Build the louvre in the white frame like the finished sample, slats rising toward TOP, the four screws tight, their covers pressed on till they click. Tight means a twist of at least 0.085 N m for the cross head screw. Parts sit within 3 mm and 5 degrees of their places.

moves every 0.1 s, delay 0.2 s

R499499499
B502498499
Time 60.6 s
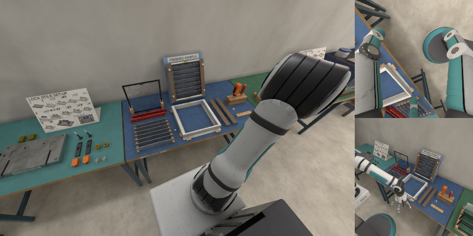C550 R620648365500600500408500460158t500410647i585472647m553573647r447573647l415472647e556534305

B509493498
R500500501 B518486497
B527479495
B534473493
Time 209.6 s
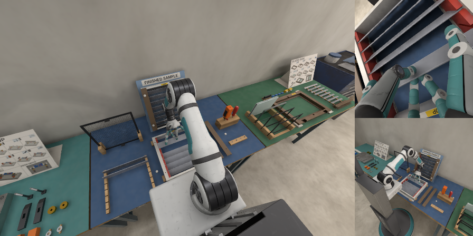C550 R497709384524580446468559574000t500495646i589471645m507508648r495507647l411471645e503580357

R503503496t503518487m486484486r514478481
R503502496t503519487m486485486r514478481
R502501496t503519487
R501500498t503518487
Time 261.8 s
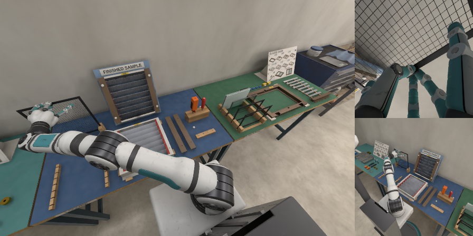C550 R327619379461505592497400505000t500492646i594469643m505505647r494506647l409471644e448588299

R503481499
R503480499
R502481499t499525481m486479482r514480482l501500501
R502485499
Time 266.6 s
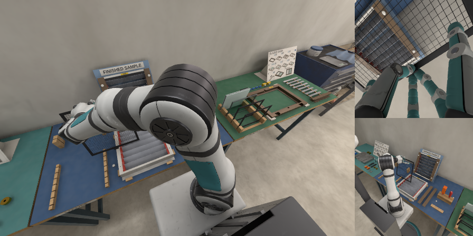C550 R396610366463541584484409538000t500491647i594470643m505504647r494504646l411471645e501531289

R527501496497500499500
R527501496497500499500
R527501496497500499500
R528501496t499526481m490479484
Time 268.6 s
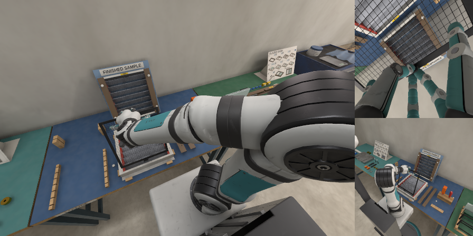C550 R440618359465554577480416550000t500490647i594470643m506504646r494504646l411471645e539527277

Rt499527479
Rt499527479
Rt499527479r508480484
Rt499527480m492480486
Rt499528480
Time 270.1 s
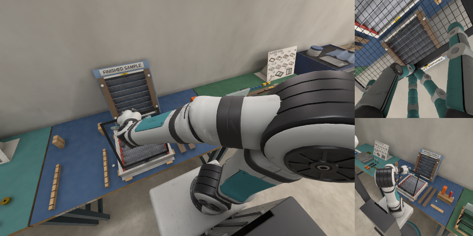C550 R441619359465554576480416550000t500490647i594470643m506504647r494504646l411471645e539526277

R501503500t498528478
R502502501t498528478
R502502501t498528478
R501501500500499501500t498528479m494480487
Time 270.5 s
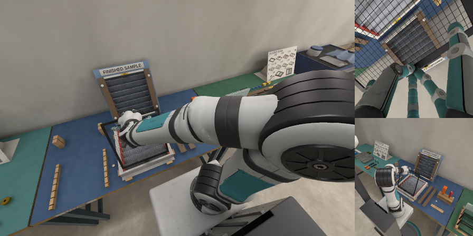C550 R441620360464554576479416551000t500490647i594470643m506504647r494504646l411471645e538526277

Rt498528479
R502500500500500500500t498528479
Rt498528478
Rt498528478
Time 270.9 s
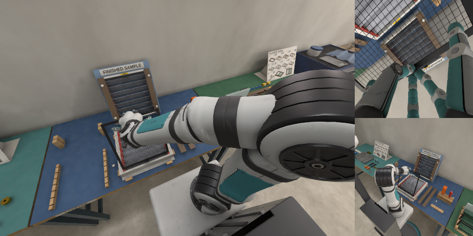C550 R441621360463554576480416550000t500490647i594470643m506504647r494504646l411471645e538526277

Rt498528479
Rt498528479
Rt498528479
Rt498528479r506480486
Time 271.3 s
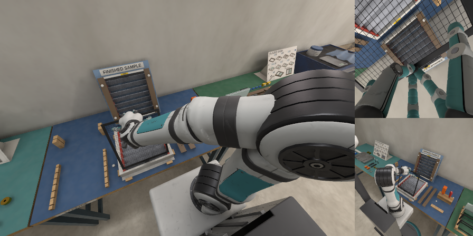C550 R441621360463554576480416550000t500490647i594470643m506504647r494504646l411471645e538526277

Rt498528479m495480487
Rt498529478
Rt498529478
R501500501t498529478
Rt498529478
Rt498529478
Rt498529478
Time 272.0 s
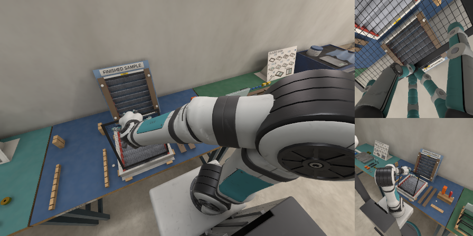C550 R441621360463554576480416550000t500490647i594470643m506504647r494504646l411471645e538526277

Rt498529478
Rt498529478
Rt498529478
R501500500t498529478
Rt498529478
R501500500t498529478
R501501500t498529478r505480486
Rt498529477m496480487
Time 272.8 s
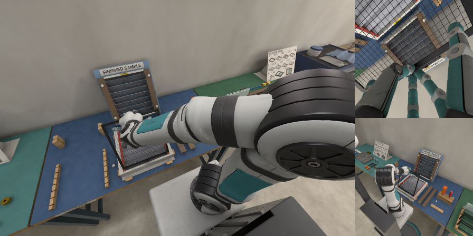C550 R441622360463554576480416550000t500490647i594470643m506504647r494504646l411471645e537526277

R501501500t498529477
R501501500t498529477
R501502500t498529478
Rt498529478
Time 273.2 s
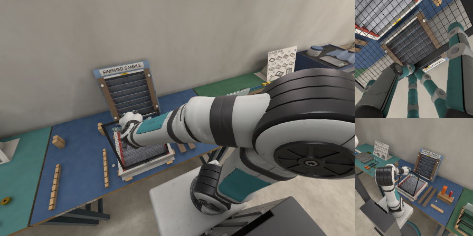C550 R441622360463554576480416550000t500490647i594470643m506504647r494504646l411471645e537526278

R501501500t498529478
R502501500499500500500t498529478r505480487
R502501500t498529478
Rt498529478m496481488
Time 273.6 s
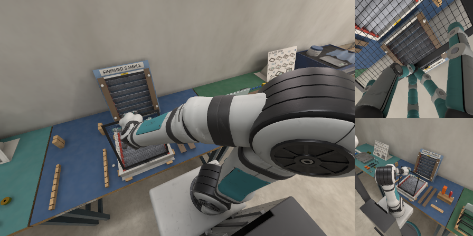C550 R441623360463554576480416550000t500490647i594470643m506504647r494504646l411471645e536526278

R501500500t498529478
Rt498529478
Rt498529477
Rt498529478
Rt498529478
Rt498529478
R500500502499500500500t498529477
R499502506498500499500t498529477m497481488
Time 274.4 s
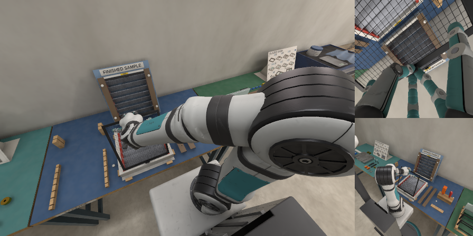C550 R441624360463555575479416551000t500490647i594470643m506504647r494504646l411471645e536526278

R497504511497500499500t498529477r504480487
R494506516495500498500t498529477
R493508518494500498500t498529477
R493509518494500498500t498529477
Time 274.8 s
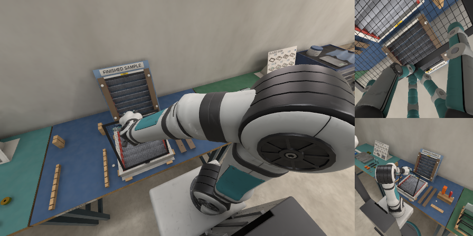C550 R439625363464558573478418554000t500490647i594470643m506504647r494504646l411471645e533526279

R493509518494500497500t498529477
R494509517494500497500t498529477
R494510517494500498500t498529477
R495510516494500498500t498529477
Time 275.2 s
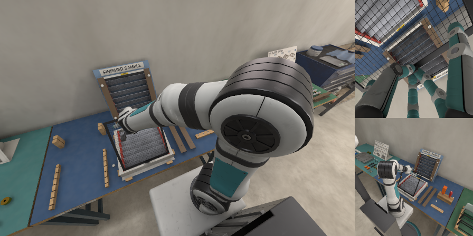C550 R436630371467566568475425561000t500490647i594470643m506504647r494504646l411471645e525526284

R494510516494500498500t498529477
R494511516494500497500t498529477
R495512516494500497500t498529477
R495513515494500498500t498529477
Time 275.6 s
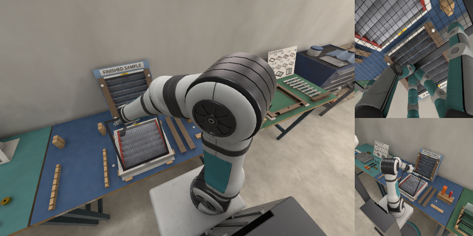C550 R433635378469573561473432568000t500491647i594470643m506504647r494504646l411471645e518527290

R495513515494500498500t498529477
R495513515494500498500t498529477
R495514514494500498500t498529477
R496514514494500497500t498529477
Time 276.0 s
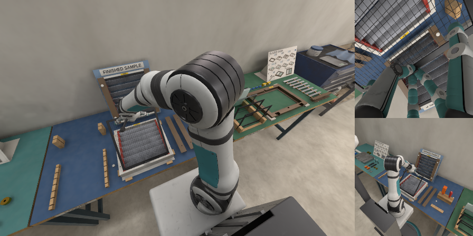C550 R430641384473579554470439574000t500491647i594470643m506504647r494504646l411471645e511530297

R496514513494500497500t498529477
R496515512494500498500t498529477
R496516512493500498500t498529477
R496516512493500497500t498529477
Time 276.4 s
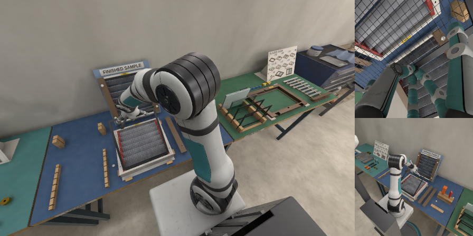C550 R427648390476585547468448579000t500491647i594470643m506504647r494504646l411471645e504533305

R496516511493500497500t498529477
R497516510493500497500t498529477
R497517510493500497500t498529477
R497517509493500497500t498529477
